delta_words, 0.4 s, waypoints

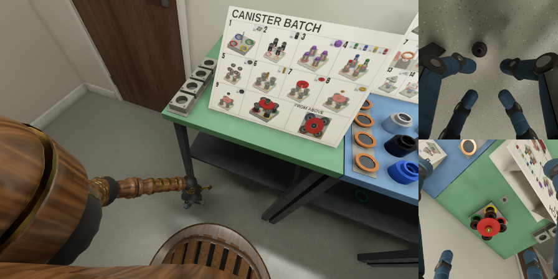R 424 114 539, 0 100 0, -95 0 31, 195, tips 0 -110 179, 109 0 179, 0 109 179, -109 0 179. L -103 1193 359, 0 100 0, 85 0 -53, 56, tips 0 38 179, 38 0 179, 0 -38 179, -38 0 179. Base. Camera 1320, 0 82 57, 100 0 0

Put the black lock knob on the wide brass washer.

R right 0 tipaway 0t500500500i500500500m500500500r500500500 L right 7 down 35 away 15 close 6t500497500i497500500m500502500r502500500 B500500500
